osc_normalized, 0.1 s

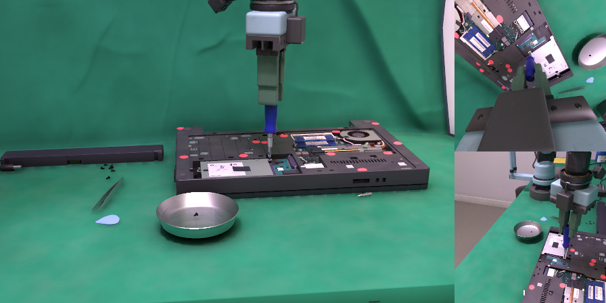R 475 178 135, -1 0 -100, -41 -91 0, 19. Camera 350 -612 337, 7 94 -34, 100 -8 -2

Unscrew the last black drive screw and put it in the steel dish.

[-0.002, 0.001, 0.000, -0.001, 0.001, 0.348, 0.80]
